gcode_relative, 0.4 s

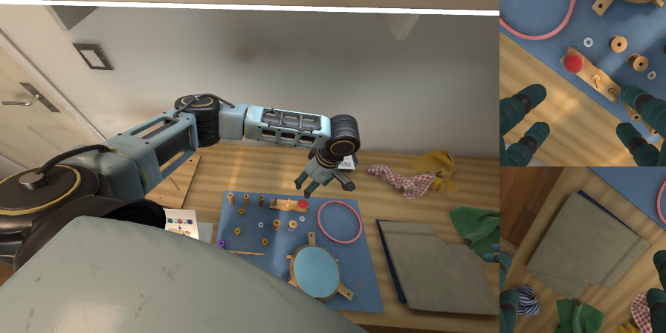R 378 -440 322, 0 0 -100, 50 87 1, 112, tips 19 -66 131, 19 66 131, -19 66 131, -19 -66 131. L 443 -9 226, -1 0 -100, -89 46 1, 60, tips 19 38 131, 19 -38 131, -19 -38 131, -19 38 131. Base. Head 29 57. Camera 115 31 750, 47 26 -84, 48 -88 0

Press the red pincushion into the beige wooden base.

T2 G91 G1 X3.6 Y-3.8 Z-20.0 A-0.1 B0.0 C13.9 S59.5
T2 M100 (thumb) 0.0 -1.1 0.0
T2 M100 (index) 0.0 2.0 0.0
T2 M100 (middle) 0.0 2.0 0.0
T2 M100 (ring) 0.0 -2.5 0.0
